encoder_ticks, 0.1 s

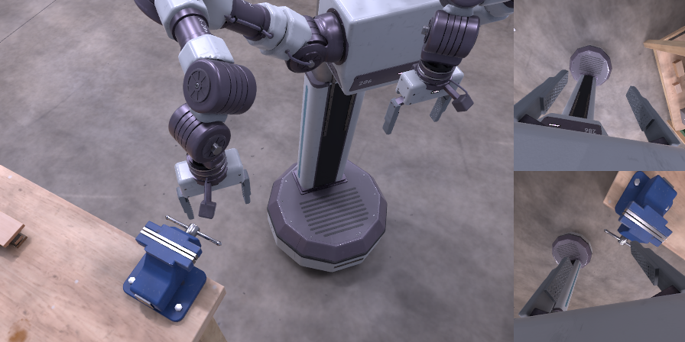R joints -7 131 5 103 -74 39 113, 372 -493 1123, 0 0 -100, 0 -100 0, 104. L joints 135 4 -87 120 -69 41 -145, 307 -38 1134, 0 0 -100, 0 -100 0, 104. Torso joints 707. Camera 757 -499 1803, -54 12 -84, 28 96 -4
1969,3544,2100,3221,1201,2488,3333,104,3583,2098,1060,3416,1266,2513,401,104,707

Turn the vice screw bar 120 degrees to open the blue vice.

1959,3512,2098,3249,1219,2448,3360,104,3580,2097,1059,3421,1269,2508,406,104,731
